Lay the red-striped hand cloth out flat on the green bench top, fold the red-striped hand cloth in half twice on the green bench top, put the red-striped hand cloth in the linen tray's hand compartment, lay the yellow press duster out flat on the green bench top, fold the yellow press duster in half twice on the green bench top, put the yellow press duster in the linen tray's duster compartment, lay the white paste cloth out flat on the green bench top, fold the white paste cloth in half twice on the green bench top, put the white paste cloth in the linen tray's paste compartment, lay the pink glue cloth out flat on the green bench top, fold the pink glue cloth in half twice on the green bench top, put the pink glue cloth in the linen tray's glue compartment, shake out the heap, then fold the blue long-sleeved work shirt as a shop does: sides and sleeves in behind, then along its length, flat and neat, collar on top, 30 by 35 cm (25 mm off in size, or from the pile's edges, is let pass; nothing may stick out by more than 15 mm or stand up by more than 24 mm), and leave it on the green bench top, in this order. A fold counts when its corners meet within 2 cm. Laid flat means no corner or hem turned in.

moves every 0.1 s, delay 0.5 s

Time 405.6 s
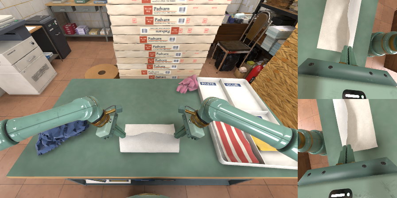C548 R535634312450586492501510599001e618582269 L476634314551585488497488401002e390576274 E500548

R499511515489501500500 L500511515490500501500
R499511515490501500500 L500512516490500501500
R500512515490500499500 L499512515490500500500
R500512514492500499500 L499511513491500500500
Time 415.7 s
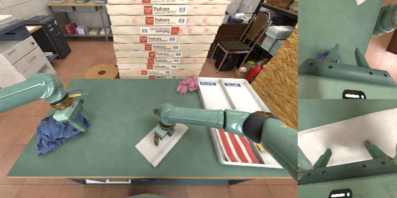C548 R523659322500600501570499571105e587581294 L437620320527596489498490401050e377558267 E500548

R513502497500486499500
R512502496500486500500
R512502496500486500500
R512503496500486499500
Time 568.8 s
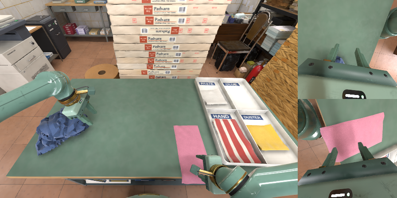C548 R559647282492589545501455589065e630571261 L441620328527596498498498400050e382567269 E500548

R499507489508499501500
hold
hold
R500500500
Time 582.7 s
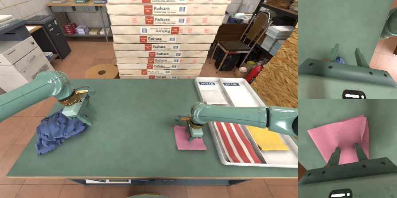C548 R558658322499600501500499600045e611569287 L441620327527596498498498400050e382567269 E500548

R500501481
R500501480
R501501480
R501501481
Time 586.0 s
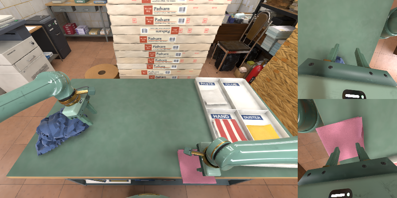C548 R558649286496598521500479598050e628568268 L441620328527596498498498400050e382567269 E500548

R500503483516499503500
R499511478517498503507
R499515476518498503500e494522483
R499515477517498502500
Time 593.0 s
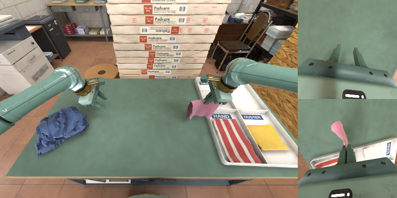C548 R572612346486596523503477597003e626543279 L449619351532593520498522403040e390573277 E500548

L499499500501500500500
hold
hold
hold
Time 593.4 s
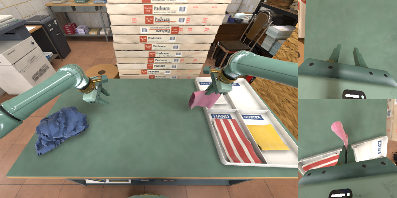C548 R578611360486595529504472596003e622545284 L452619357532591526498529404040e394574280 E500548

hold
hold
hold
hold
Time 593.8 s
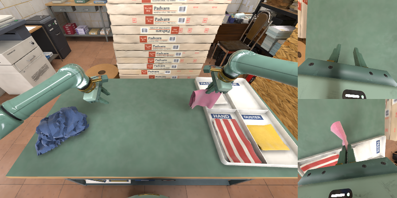C548 R579610360487595529504471596003e622545284 L451619358532591527497529404040e394574280 E500548

hold
hold
hold
hold
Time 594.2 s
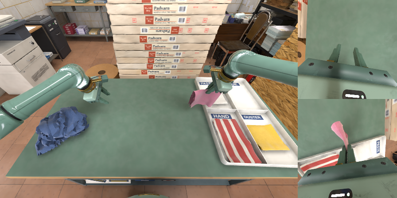C548 R579611360487595529504471596003e622545284 L451619358532591527498529404040e394574280 E500548

hold
hold
hold
hold
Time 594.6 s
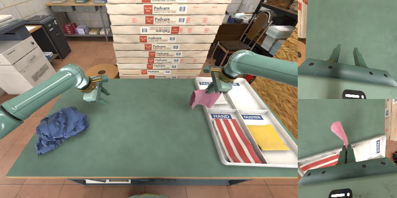C548 R579611360487595529504471596003e622545284 L451619358532591527498529404040e394574280 E500548

hold
hold
hold
hold
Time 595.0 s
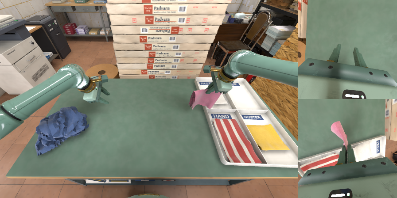C548 R579611360487595529504471596003e622545284 L451619358532591527498529404040e394574280 E500548

hold
hold
hold
hold
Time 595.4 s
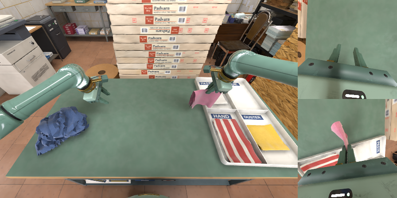C548 R579611360487595529504471596003e622545284 L451619358532591527498529404040e394574280 E500548

hold
hold
B500494500
B500485500
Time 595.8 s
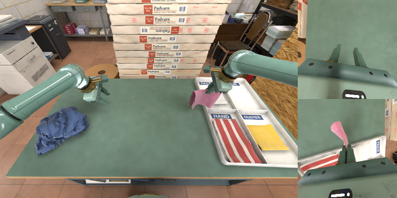C548 R579611360487595529504471596003e622545284 L451619358532591527498529404040e394574280 E500548

B500475500
B500466500
B500458500
B500451500
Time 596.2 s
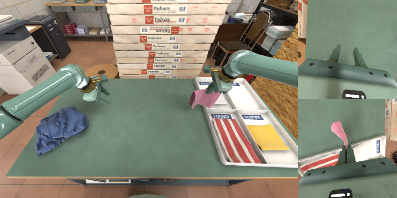C548 R579611360487595529504471596003e622545284 L451619358532591527498529404040e394574280 E500548

B500447500
B500446500
B499447500
B499448500
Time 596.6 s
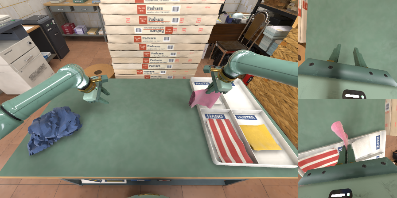C548 R579610360487595529504471596003e622545284 L451619358532591527498529404040e394574280 E500548

B500453500
B500459500
B500467500
B500477501
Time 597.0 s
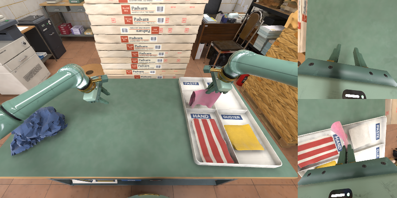C548 R578611360487595529504471596003e619545284 L451619358532591527497529404040e391574280 E500548

B500488500
hold
hold
hold
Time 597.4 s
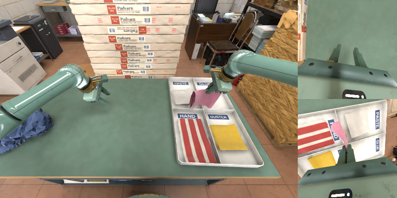C548 R578611360486595529504471596003e621545284 L451619358532591527497529404040e393574279 E500548

hold
hold
hold
hold
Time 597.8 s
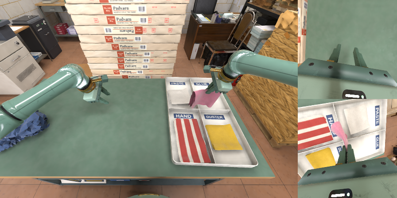C548 R579611360487595529504471596003e622545284 L451619358532591527498529404040e394574280 E500548

hold
hold
hold
hold
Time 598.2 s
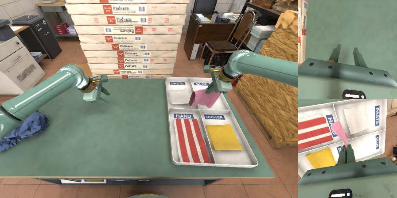C548 R579611360487595529504471596003e622545284 L451619358532591527498529404040e394574280 E500548

hold
hold
hold
hold
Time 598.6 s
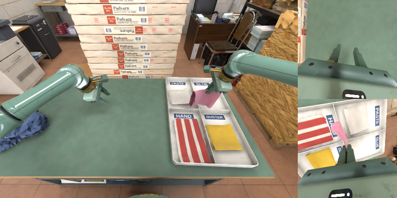C548 R579611360487595529504471596003e622545284 L451619358532591527498529404040e394574280 E500548

Re501502500 L500499500e499502501
R500498499
Re502504500 L500499499e498504502
Re502505500 L500498499e497505502
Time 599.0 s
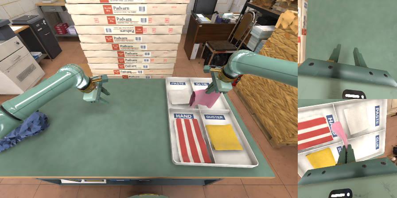C548 R579611360487595529504471596003e622545284 L451619358532591527498529404040e394574280 E500548

Re502507500 L500499499e497507503
Re502507500 Le497507504
R500499500e503509501 Le497508504
Re503509501 Le496509504
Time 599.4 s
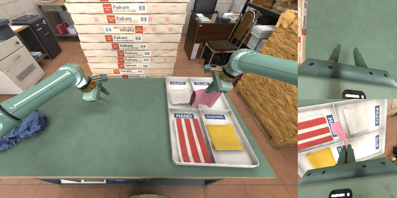C548 R579609360487595529504471596003e622544283 L451617357532591527498529404040e394574279 E500548

Re503510501 Le496509505
Re503511501 Le496510505
Re503512501 Le496511506
Re503512501 Le496512506
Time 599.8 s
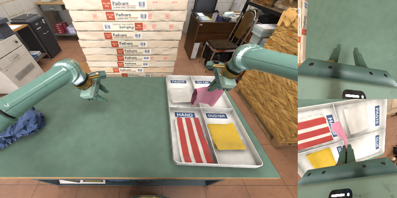C548 R579603358487595529504471596003e624542282 L451611356532591527498529404040e392571279 E500548

Re503513501 Le496512507
Re503513502 Le496511507
Re503513502 Le496511507
Re503513502 Le497511507
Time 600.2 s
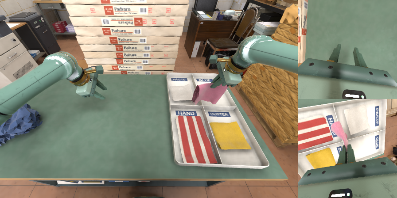C548 R578596356487595529504471596003e625538280 L451604353532591527498530404040e391567279 E500548

Re502513502 Le497511507
Re502513503 Le497510507
Re502513503 L500499499e497510508
Re502513503 Le497511508
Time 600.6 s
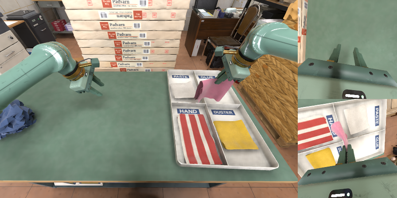C548 R578586352487595529504471596003e626535277 L451594350532591527498529404040e389563278 E500548

Re502514503 Le497511509
Re502514504 Le498511509
Re501514504 Le498510509
Re501513504 Le498510509
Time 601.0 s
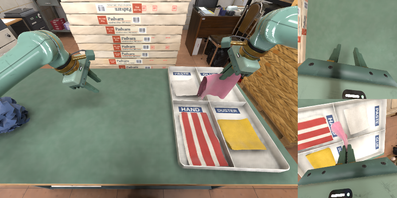C548 R579577348487595529504471596003e627532274 L451585346532591527498529404040e387559278 E500548

Re501514504 L500500500e498510509
Re501514505 Le498510509
Re501513505 Le498510509
R500500499e500513505 L500500499e499510509
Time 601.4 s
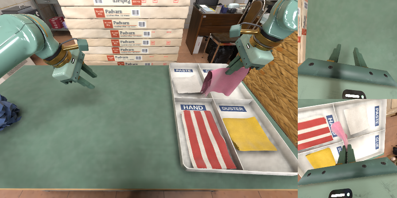C548 R578567344487595529504471596003e628528272 L451575342532591527498530404040e386554277 E500548

Re500511504 Le499508507
Re500508504 Le499506506
Re500507503 Le499505505
R500501500 L500501500
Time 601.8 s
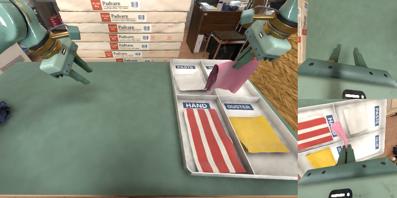C548 R579558339487595529504471596003e629524269 L451566337532591527498530405040e385549276 E500548

Re500505502 Le500503503
hold
hold
L500500500
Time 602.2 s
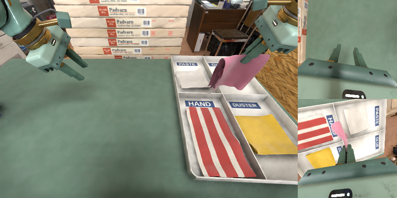C548 R579552336487595529504471596003e629521267 L451560334532591527498530404040e385545275 E500548

hold
hold
hold
hold
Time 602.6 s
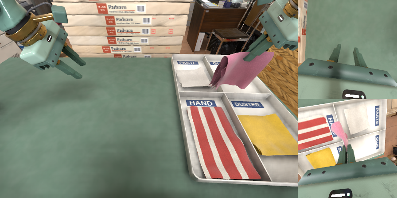C548 R579549335487595529504471596003e629521266 L451558333532591527498529404040e385544275 E500548

hold
hold
hold
hold
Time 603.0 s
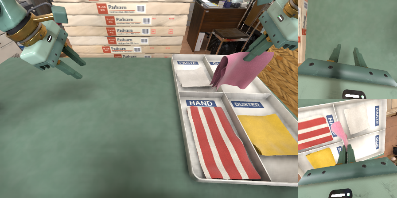C548 R579550335487595529504471596003e629521266 L451558333532591527498529404040e385544275 E500548

hold
R508501508502500500500
R517501516504500500500
R522501520505500500500
R522501520505500500500
R520501520505500500500
R520501519505500499500
R520501519505500499500
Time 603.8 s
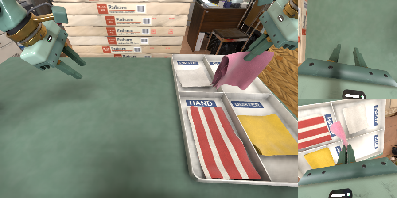C548 R581550337487594531504470595003e629522267 L451558333532591527498529404040e385544275 E500548

R520501519505501500500
R516501522505501500500
R513502525505500499500
R511502526506500499500
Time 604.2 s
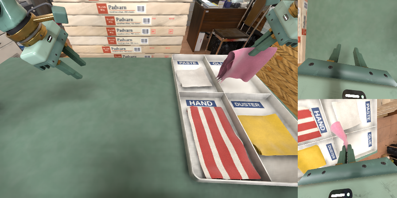C548 R591551347487592538504463593003e629525267 L451558333532591527498529404040e385544275 E500548

R511503527506500500500
R511503526505500500500
R511503526505500500500
R510502526506501499500
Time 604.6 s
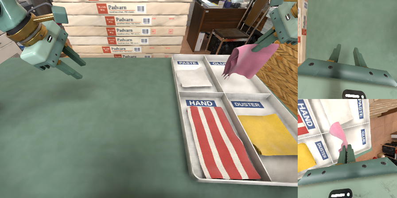C548 R597552355487590543504458590003e628527269 L451558333532591527498529404040e385544275 E500548

R509503525506501499500
R505505526505500500500
R502509527504500500500
R500512527504500500500
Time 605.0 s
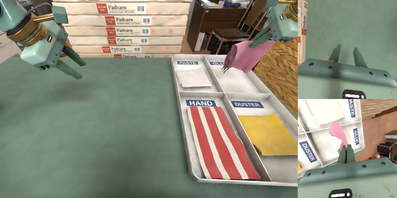C548 R602553367487586549504451587003e625529274 L451558333532591527498529404040e385544275 E500548

R500514526504501499500
R501513526504501499500
R500513525504500500500
R499514514503500500500
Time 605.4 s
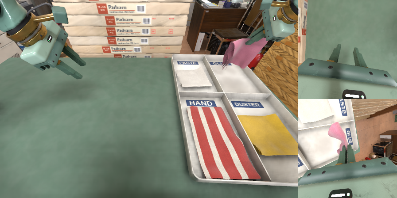C548 R606556380487583555504445584003e618531281 L451558333532591527498529404040e385544275 E500548

R499516501
R500515495502500500500e515508490
R500515494
R499513491501500500500
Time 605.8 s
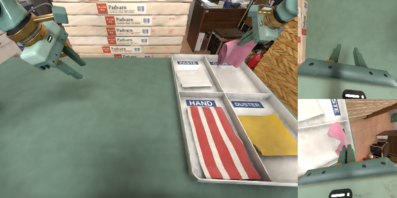C548 R606562391487580559504441581003e609533289 L451558333532591527498529404040e385544275 E500548

R499509488501500500500
R499507485
R499508485
R500509485501500500500
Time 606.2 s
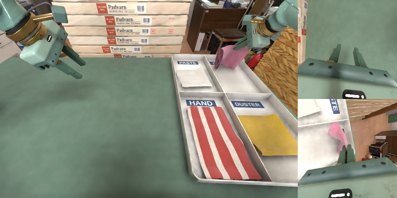C548 R606568390488579561504439579003e612536287 L451557332532591527498529404040e385544275 E500548

R500508486
R500508485501500501500
R499509485501499501500
R499510485502499500500
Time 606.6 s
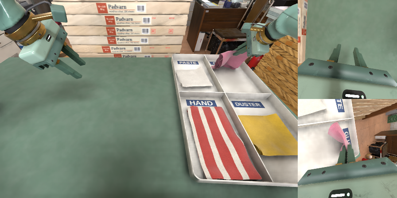C548 R606572385488578562504438579003e618538282 L451557332532591527498529404040e385544275 E500548

R499509485
R500510484501500500500
R500510484501500500500
R499511484501500500500
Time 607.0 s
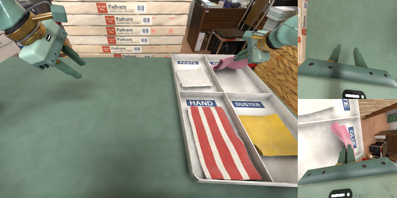C548 R606577378488577563504437578003e626541274 L451557332532591527498529404040e385544275 E500548

R499511485501500500500
R499511485
R500511485501500500500
R500510485
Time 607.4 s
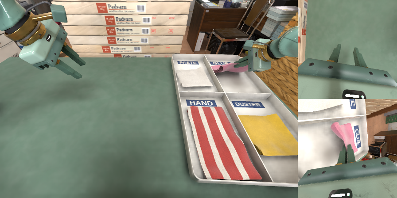C548 R606581373488576564504435576003e629542269 L451557332532591527498529404040e385544275 E500548

R499510486
R499506492
hold
hold
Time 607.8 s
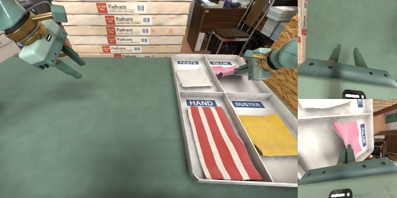C548 R605586366488575566504434575003e633544263 L451557332532591527498529404040e385544275 E500548

hold
R500499499
hold
R500500498501500500514
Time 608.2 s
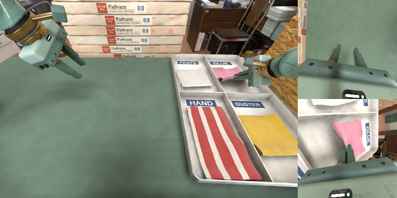C548 R605589362488574566504434575003e635545259 L451557332532591527498529404040e385544275 E500548

R500502496501500500510
R500502495500500500513
R500502495
R499501494500500500507
R500500492
R501498489500500500504
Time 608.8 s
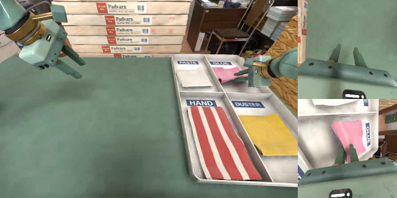C548 R605590362488574566503434575017e635545258 L451557332532591527498529404040e385544275 E500548

R501497488
R500493490499500500500
R500486492496500500500
R500481494493499501500
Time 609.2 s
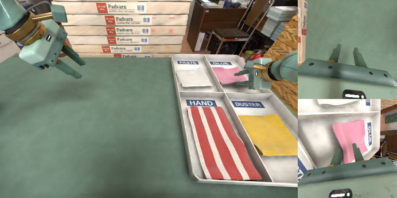C548 R605591359488574566503434575032e636545257 L451557332532591527498529404040e385544275 E500548

R499480495492499501500
R497479494493500500505e497489507
R494477491493501499500
R491475489492501498500
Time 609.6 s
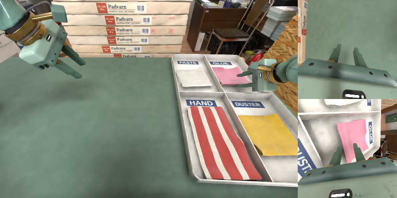C548 R605589355489575565504435575036e638544253 L451557332532591527498529404040e385544275 E500548

R489477489492501498503
R489477489492501499506
R489476488492501499500
R489475489492500499503
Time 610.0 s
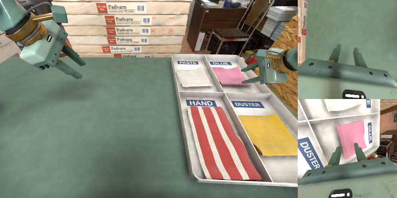C548 R604580353488581557504443582041e637542255 L451558333532591527497529404040e385544275 E500548

R488475490492500499500
R490481492494501499500
R495490496497501499500
hold
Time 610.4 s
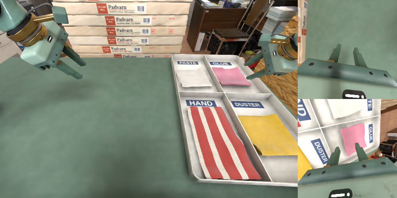C548 R600570348490587548504452588047e636537258 L451558333532591527497529404040e385544275 E500548

hold
hold
R500498500 L500498499
R500493500 L500494499
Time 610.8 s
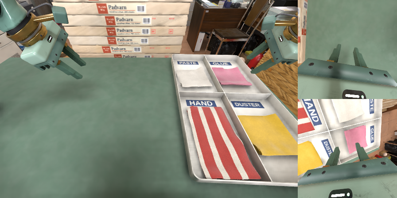C548 R596561345492592540504461592050e633532263 L451558333532591527498529404040e385544275 E500548

R500487500e498492500 L500489498e499487497
R500483499e497487499 L500484498e500480494
R500479498e497483498 L500480498501500500500e501477493
R500477498e496482498 L500477498e502476494
R500475499e496481499 L500474499e502473495
